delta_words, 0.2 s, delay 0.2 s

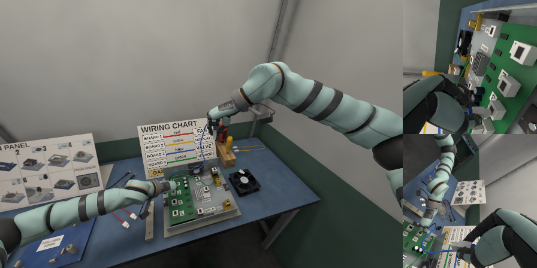R 43 242 356, -9 98 18, -99 -10 8, 0, tips 13 30 104, 13 48 106, 5 38 52. L -138 556 365, -11 84 52, -95 7 -31, 0, tips 11 -31 104, 14 -48 105, 6 -38 52. Base. Camera 638, 0 57 82, 100 0 0

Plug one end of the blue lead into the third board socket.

R right 0 close 1t503526488i506474486m500500500 L right 1 down 1 away 1 tipaway 3 ccw 7 tipright 5 open 1t506474488i504526486m500500500 B500500500
